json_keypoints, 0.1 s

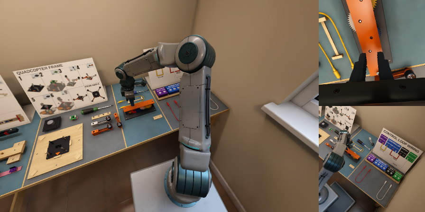R 536 137 97, 1 0 -100, -100 6 -1, 19. Base. Camera -2 127 643, 63 -20 -75, -29 -96 0
{"arm": {"points": [535.4, 137.6, 217.3, 555.9, 136.2, 97.4, 517.0, 138.6, 97.1]}, "base": [0.0, 0.0, 0.000]}

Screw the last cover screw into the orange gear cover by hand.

{"arm": {"points": [534.2, 151.4, 215.6, 552.8, 160.0, 95.8, 517.5, 143.4, 95.4]}, "base": [0.0, 0.1, 0.000]}
